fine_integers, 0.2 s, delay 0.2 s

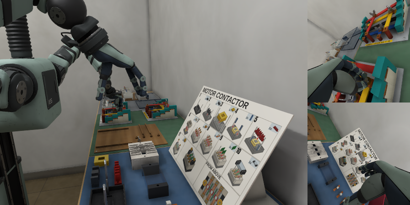R 369 -294 304, -1 0 -100, 95 30 -1, 81, tips 13 -10 103, 18 89 104, 3 90 105, -11 90 102. L 355 442 73, 5 3 -100, -46 -89 -5, 6, tips 11 -31 104, 19 -50 106, 5 -47 105, -9 -36 46. Base. Camera 367 -780 394, 16 96 -23, 98 -17 -4
36854,-29425,30397,-18554,-25284,38,8060,1253,-1037,10328,1775,8899,10427,330,8962,10528,-1055,8990,10218,35481,44205,7314,-30104,7384,-588,553,1133,-3058,10419,1930,-5034,10550,499,-4707,10502,-905,-3624,4647,0,0,0

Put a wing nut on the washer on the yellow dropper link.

36867,-29429,30392,-18560,-25291,22,8060,1251,-1033,10330,1776,8897,10428,329,8961,10529,-1056,8988,10219,35479,44181,6757,-30111,7385,-575,0,1362,-4363,9981,1793,-4066,10213,472,-4352,10356,-907,-3627,4640,-2,2,-1
